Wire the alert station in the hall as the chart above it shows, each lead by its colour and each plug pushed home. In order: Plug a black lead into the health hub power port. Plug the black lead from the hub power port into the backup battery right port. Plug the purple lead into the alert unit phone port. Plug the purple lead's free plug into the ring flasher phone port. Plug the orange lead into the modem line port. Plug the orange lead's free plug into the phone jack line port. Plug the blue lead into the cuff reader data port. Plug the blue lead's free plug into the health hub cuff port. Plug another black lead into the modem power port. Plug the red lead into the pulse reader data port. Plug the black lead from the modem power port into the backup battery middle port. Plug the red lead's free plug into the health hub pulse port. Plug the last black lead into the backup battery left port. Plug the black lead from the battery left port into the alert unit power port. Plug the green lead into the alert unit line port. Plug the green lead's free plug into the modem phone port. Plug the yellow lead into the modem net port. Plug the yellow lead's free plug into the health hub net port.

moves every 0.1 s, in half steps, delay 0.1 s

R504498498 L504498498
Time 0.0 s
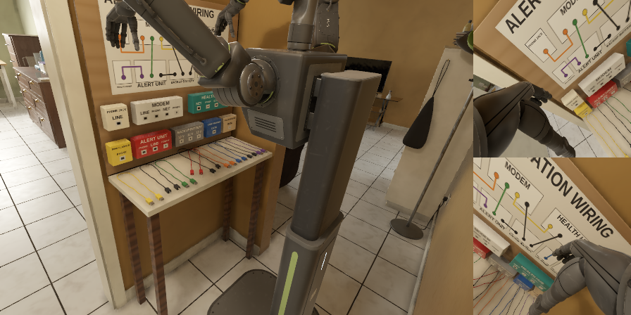C526 R484499534500600500426500567081t513490603i518589604m503589605r489590602l476588586e577465516 L418512447500600500574500433081t513510603i518411604m503410605r489410602l476412586e451477357

Lm500501500
Li498500500m500516499r500509501l500502501
R502500499 Li497500500m500537488r500536496l502520506
Li496500500m501547468r502554473l505545497
L502500499i497500500m502535463r502544457l506551473
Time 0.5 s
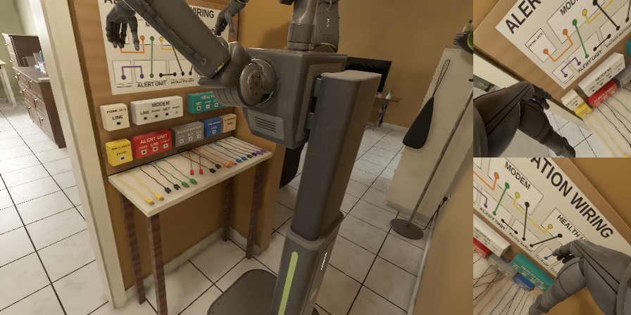C526 R484499534500600500426500567081t513490603i518589604m503589605r489590602l476588586e577465515 L418512447500600500574500433073t513510603i515411604m503439599r489435602l478425591e451477357

Lr502520462l503532461
Lm501504489l502510471
R504498498 Lm500501495
Li500501500m500500496r500499496l501500495
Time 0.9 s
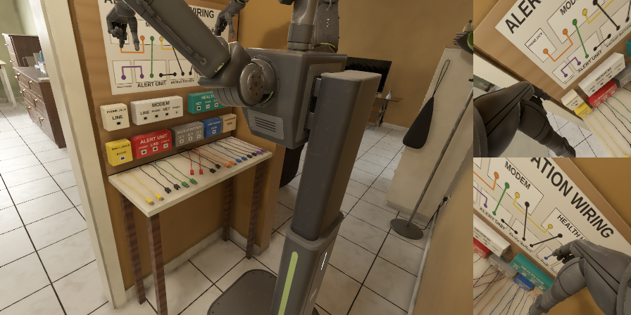C526 R484499534500600500426500567081t513490603i518589604m503589605r489590602l476588586e577465516 L418512447500600500574500433060t513511603i513412604m505464566r491467559l482468554e451477357

R515516504495500503500e515520522 L499516487496498502500t500494501i500506501
R534544515484500508500e537548547 L490542469493498503500t500489501i500511501
R553578524472500511500e563572563 L484572448488496503500t500488501i500511500l500500499
R567606526464498513500e579586560 L483594431484498503500t500487500
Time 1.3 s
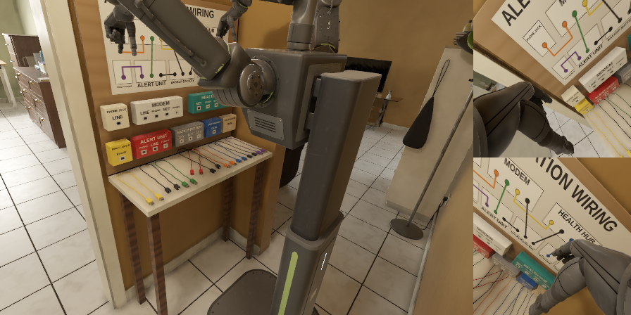C526 R487504535498600494426502567081t513490603i518589604m503589605r489590602l476588586e580468519 L416517443499600497575499434047t513503604i513422607m505464563r492466556l482468551e451478356

R573624519462500513500e586592550 L488606417487500500500t500488500i500508499
R570636509460502514500 L492612409491506495500t500488500i500511500
R568642499461504512500 L505606416497512488500t500488500i500512500e493622428
R564644494460504510500 L516594435501518484500t500495500i500505500m500500499e503610441
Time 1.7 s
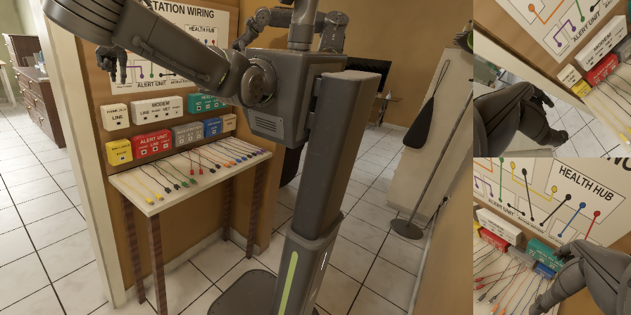C526 R499527538489595470425512566081t513490603i518589604m503589605r489590602l476588586e596485529 L414536428500600491574494433027t513488605i513434606m505464563r492466556l482467550e448493344

R562646491462506509500 L523570459502520481500t501481496i501518496m500500498r500500498l500500498e509578458
R561646489462510509500 L525548477503520483500t499500500i499503500m500499500r501500500l500499500
R560648483464512508500 L518526487501516488500t500498500i500503500m500500501r500500501
R560648476464514508500 Lt499505501i499494501m500500501r500500501l500500501
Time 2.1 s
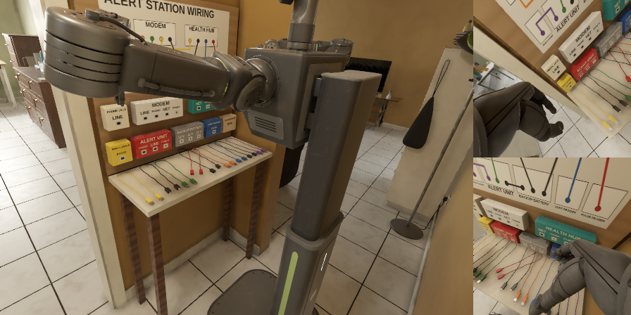C526 R510554536482584449427523565081t513490603i518589604m503589605r489590602l476588586e609508533 L418549421510599493564488424011t513478604i513445605m505463562r492466555l482467550e449509335

R559646470464516508500
R558644468464518508500 L502500495
R558642464465520505500e551612439 Lt500501500
R562642458468522502500e546590432
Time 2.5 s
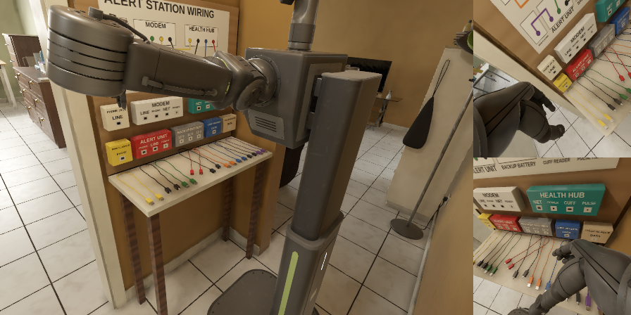C526 R520580530471569433433535565081t513490603i518589604m503589605r489590602l476588586e621533527 L418550421511599492562487423016t512480604i513441605m505463562r492466556l482467550e450509334

R566640452469524499500e543574427
R567634444469524499500e540566421
R567630435469524499500e535558419
R568626428470526497500
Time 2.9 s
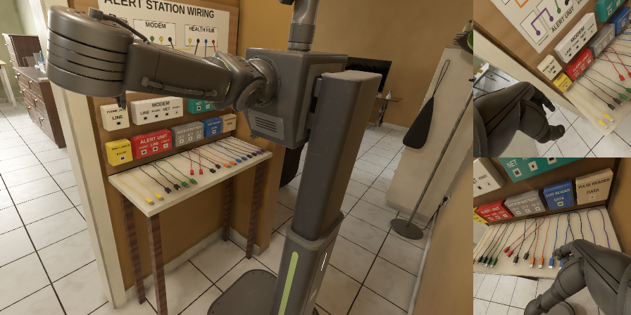C526 R532605521460554426442548566081t513490603i518589604m503589605r489590602l476588586e629549513 L418550421511599492562487423016t512481604i513441605m505463562r492466556l482467550e450509334

R565622421470526497500
R561616414471526496500
R554604413474524497500
R545592417479522497500
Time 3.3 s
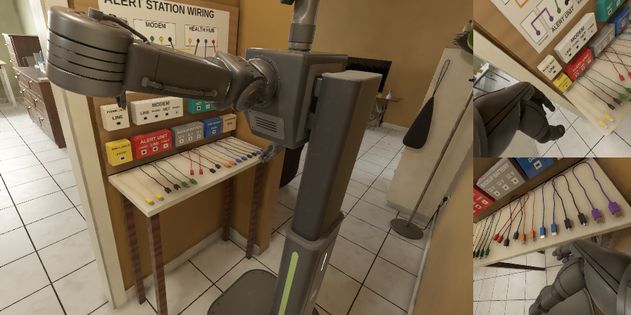C526 R543627507449540424454562564081t513490603i518589604m503589605r489590602l476588586e634558497 L418550421511599492562487423016t512481604i513441605m505463562r492466556l482467550e450509334

R530578428484520499500
R516566444491516500500
R507546463496510502500
hold
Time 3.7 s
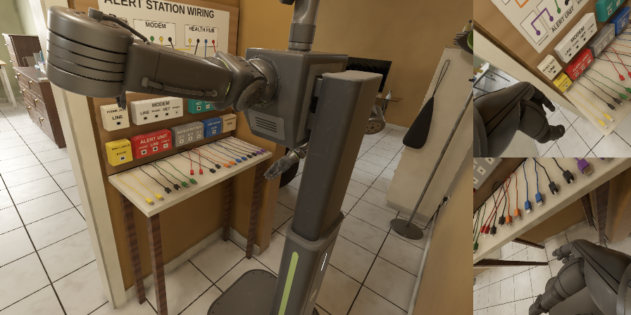C526 R548641495440533427462568562081t513490603i518589604m503589605r489590602l476588586e635565483 L419550420511599492562487423016t512481604i513441605m505463562r492466556l482467550e450509334

R502508495
hold
hold
R500498500
hold
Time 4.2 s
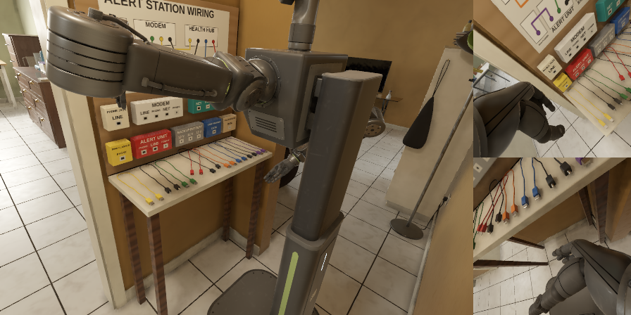C526 R548643494439533428462568563081t513490603i518589604m503589605r489590602l476588586e635567480 L418550421511599492562487423016t512481604i513441605m505463562r492466556l482467550e450509334

hold
L502498499
hold
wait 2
B500497500
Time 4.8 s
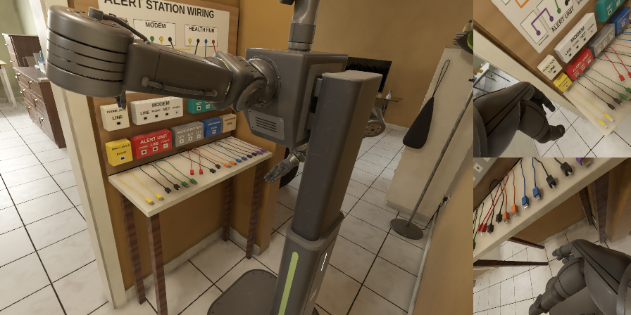C526 R548643494439533428462568563081t513490603i518589604m503589605r489590602l476588586e635567481 L419549420511599492562487423016t512481604i513441605m505463562r492466556l482467550e450509334

B502490500
B503480500
L506498508500500500500 B505471500
B506462500
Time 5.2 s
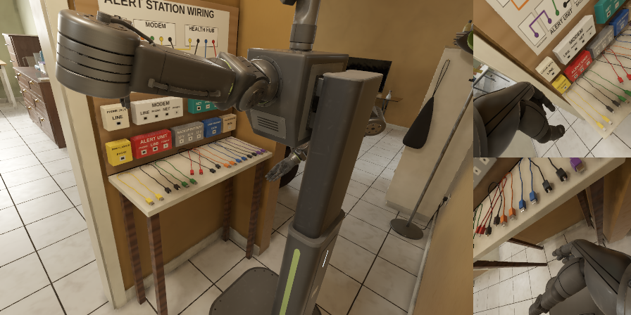C526 R551642498439533428462568563081t513490603i518589604m503589605r489590602l476588586e637567484 L421550424511599493562487423016t512481604i513441605m505463562r492466556l482467550e453509338

B508454500
B509447500
B509441500
B510438500
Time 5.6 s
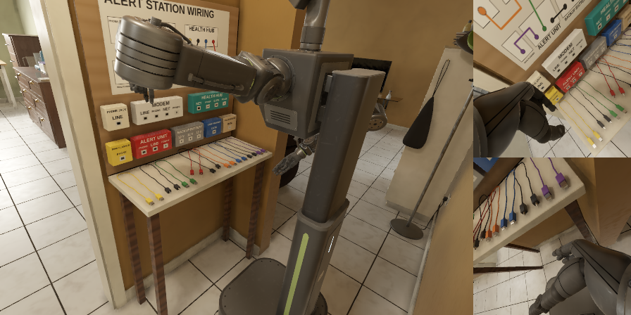C526 R562643516439533428462568563081t513490603i518589604m503589605r489590602l476588586e648567501 L433550443511599493562487423016t512481604i513441605m505463562r492466556l482467550e463509354

B511436500
L503498501 B511435500
B510435500
B510437500
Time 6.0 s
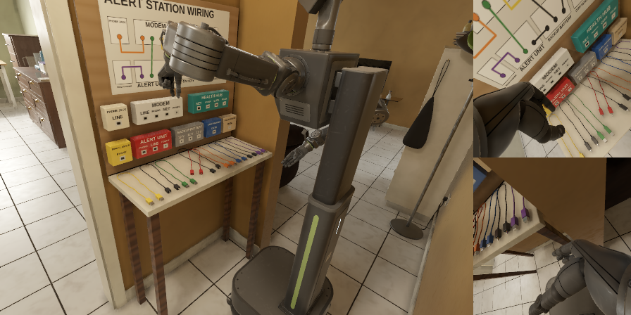C526 R578643541439533428462568563081t513490603i518589604m503589605r489590602l476588586e663567525 L449549468511599493562487423016t512481604i513441605m505463562r492466556l482467550e479509378

B509441500
B508447500
B508453500
B507461500
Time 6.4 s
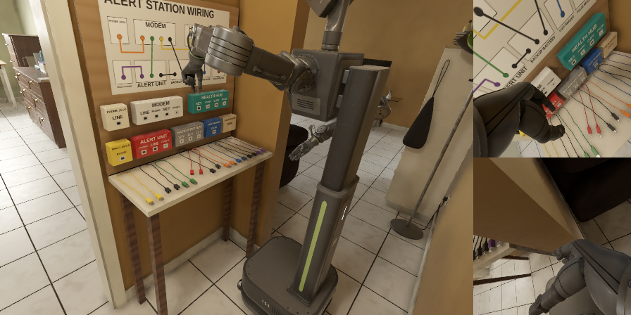C526 R592643562439532428462568563081t513490603i518589604m503589605r489590602l476588586e677567547 L463549489511599492562487423016t512481604i513441605m505463562r492466556l482467550e493509400

B505470500
B503479500
B502488500
hold
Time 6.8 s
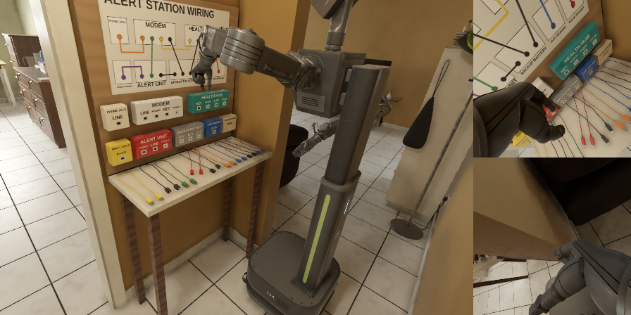C526 R599643573439532428462568563081t513490603i518589604m503590605r489590602l476588586e685567559 L470549500511599492562487423016t512481604i513441605m505463562r492466556l482467550e501509412

hold
hold
hold
hold
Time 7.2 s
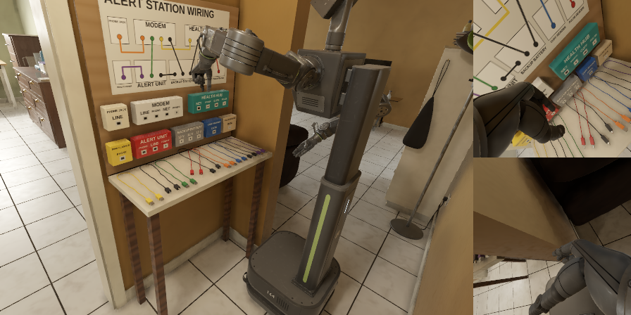C526 R598643572439533428462568563081t513490603i518589604m503589605r489590602l476588586e686567559 L469550499511599493562487423016t512481604i513441605m505463562r492466556l482467550e501509413

hold
hold
hold
hold
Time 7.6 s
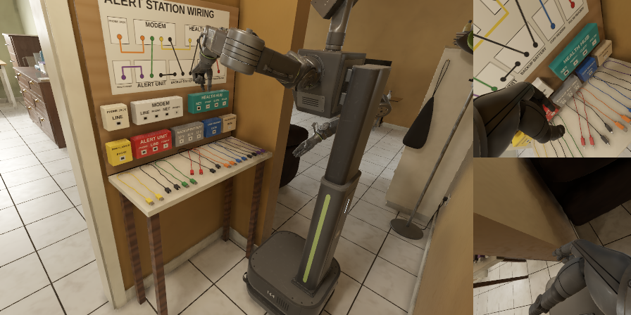C526 R599643572439533428462568563081t513490603i518589604m503589605r489590602l476588586e686567559 L470549499511599493562487423016t512481604i513441605m505463562r492466556l482467550e501509413

L510512493505508491500
L523526487512518483500
L534544482523524474500
L540560481532526469500
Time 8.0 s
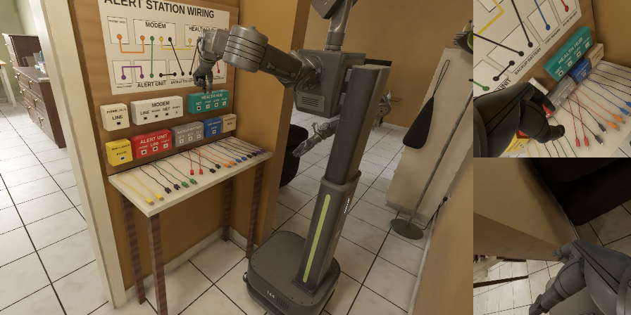C526 R599643572439533428462568563081t513490603i518589604m503589605r489590602l476588586e686567559 L472553498517598496556487418016t512481604i513441605m505463562r492466556l482467550e503507411

L544578490539526466500
L549594506542528467500
L553608528540534468500
L557618546535538470500
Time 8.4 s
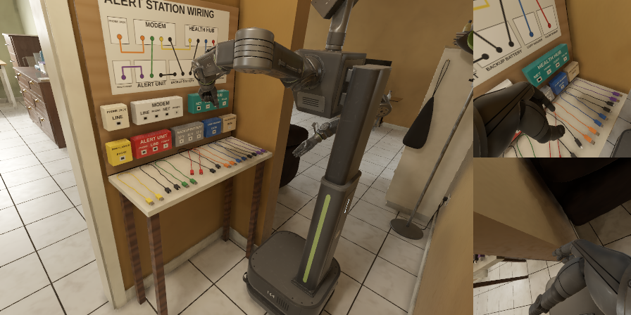C526 R599643572439533428462568563081t513490603i518589604m503589605r489590602l476588586e686567559 L481567498538591515538499408016t512481604i513441605m505463562r492466556l482467550e508508408

L558620561528542474500
L560618571522546476500
L563614579517548479500
L565612582512550483500
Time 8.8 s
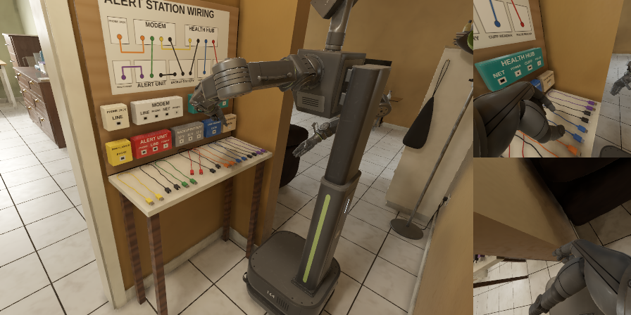C526 R599643572439533428462568563081t513490603i518589604m503589605r489590602l476588586e686567559 L492589510558580517513511401016t512481604i513441605m505463562r492466556l482467550e497526415

L568608583506552489500
L570606584501554493500
L572602583496558495500
L571596581489562501500e487588656
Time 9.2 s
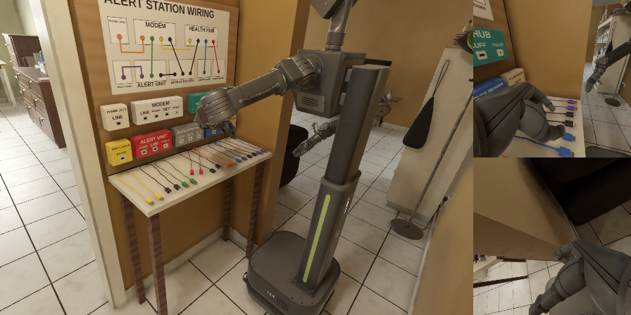C526 R599643572439533428462568563081t513490603i518589604m503589605r489590602l476588586e686567559 L504609525567574498480516403016t512481604i513441605m505463562r492466556l482467550e487550435

L566586571486560507500e495564655
L559576554485556509500e504544641
L548562537485546511500
L535546523487536510500
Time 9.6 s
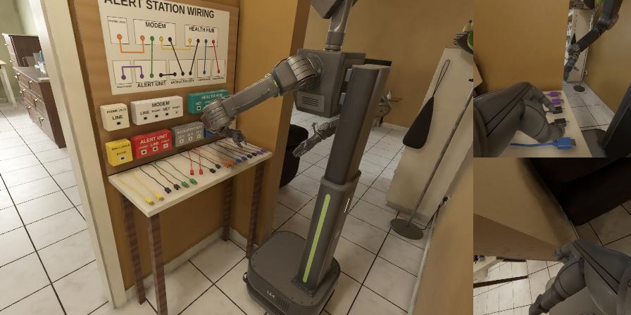C526 R599643573439533428462568563081t513490603i518589604m503589605r489590602l476588586e685567559 L515625536560574468446507416016t512481604i513441605m505463562r492466556l482467550e486564463

L520526510491522509500
L508512503496510506500
hold
hold
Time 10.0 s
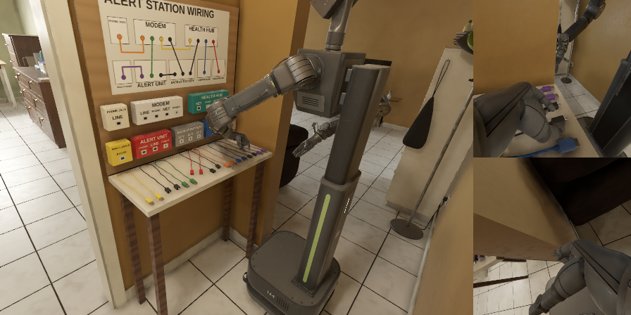C526 R599643573439533428462568563081t513490603i518589604m503589605r489590602l476588586e685567559 L519630538551574456435500424016t512481604i513441605m505463562r492466556l482467550e488567475

hold
hold
L521518501500502500500
L537538503501504502500
L532544503
